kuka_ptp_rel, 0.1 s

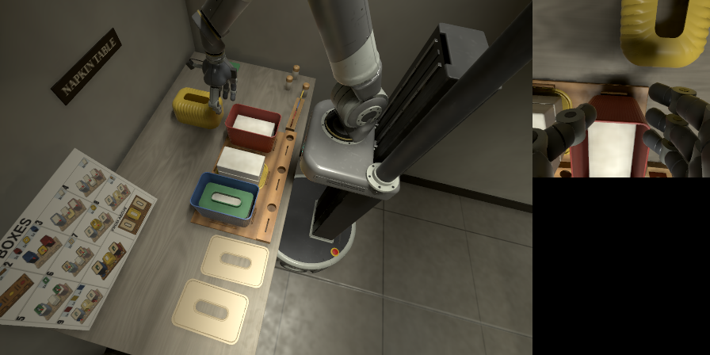R joints -31 27 -47 121 16 51 41, 499 -72 178, -1 0 -100, 2 -100 0, 55, tips 0 -40 176, 30 38 178, 0 38 178, -30 38 178. Torso joints 779. Base. Camera 204 553 836, 7 -48 -88, -96 -26 7

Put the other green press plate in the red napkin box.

PTP_REL {A1 3.76, A2 1.62, A3 0.81, A4 -2.50, A5 0.20, A6 1.32, A7 -2.97}
GRIP(55.3)
